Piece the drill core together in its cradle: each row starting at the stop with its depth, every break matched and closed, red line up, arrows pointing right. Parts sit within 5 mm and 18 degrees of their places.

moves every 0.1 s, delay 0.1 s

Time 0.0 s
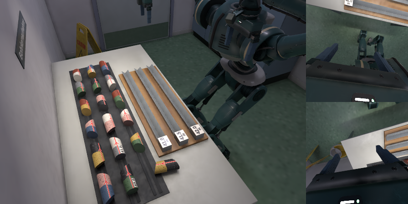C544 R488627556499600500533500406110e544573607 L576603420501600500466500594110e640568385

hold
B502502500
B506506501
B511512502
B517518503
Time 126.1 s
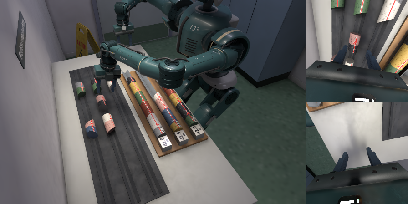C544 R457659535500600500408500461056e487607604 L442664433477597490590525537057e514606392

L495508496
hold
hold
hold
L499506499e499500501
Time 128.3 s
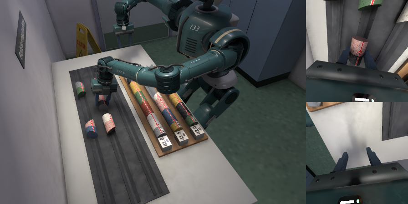C544 R457659535500600500408500461056e487606604 L437679430477597489589526537042e511614394

L500482500
L502468504501500500500
L507458511502500498500e499478502
L513460523503500494500e495479509
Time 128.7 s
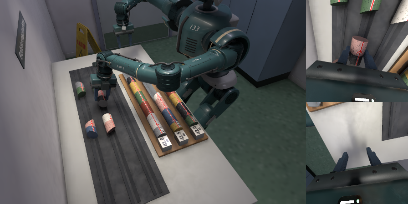C544 R457659535500600500408500461056e487606604 L438670431477597490589525537042e512611394

L521472537505500488500e492486516
L526486546506500485500e489494521
L528494550507500484500e488500523
L529497551507500484500e488504524
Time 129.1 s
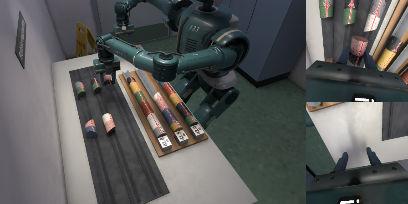C544 R457659535500600500408500461056e487607604 L447660447494600497592506539042e509605400

L529499550508500484500e489505524
L529501549507500485500
L528503548506500486500
L523506541505500490500
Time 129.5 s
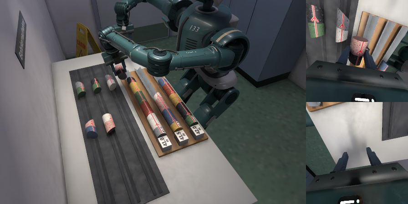C544 R457659535500600500408500461056e487607604 L461660471520598508590479538042e503608413

L516509529503500495500
L509508516
hold
L500501501
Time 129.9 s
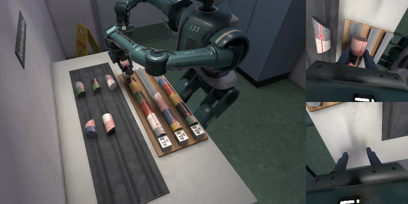C544 R457659535500600500408500461056e487607604 L466663479524597510589474538042e502611417

hold
hold
L500506499
L500514497499501500500
L501517496
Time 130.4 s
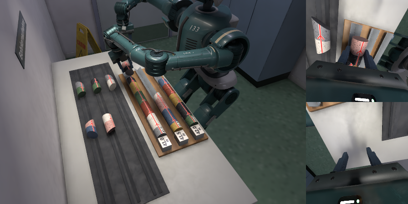C544 R457659535500600500408500461056e487607604 L466665479524597510589474537042e502612417

L501515497499500501500
L501512498499500501500
L500510498
L500508499
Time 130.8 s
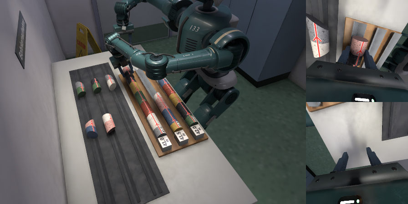C544 R457659535500600500408500461056e487607604 L466672478523597508590475537042e502616416

L501506498e500500499
L501503499
L500502499
hold
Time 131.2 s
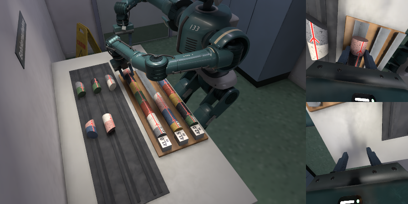C544 R457659535500600500408500461056e487606604 L467674477523597508589475537042e502616416

hold
L500499500
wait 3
L500500500500500500515
hold
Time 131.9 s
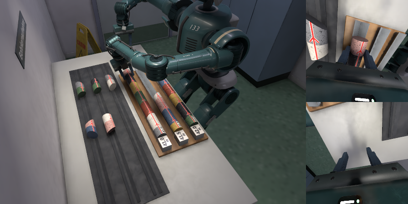C544 R457659535500600500408500461056e487606604 L467674477524597508589475537042e502616415

L499501500
hold
L500500500
L498490499
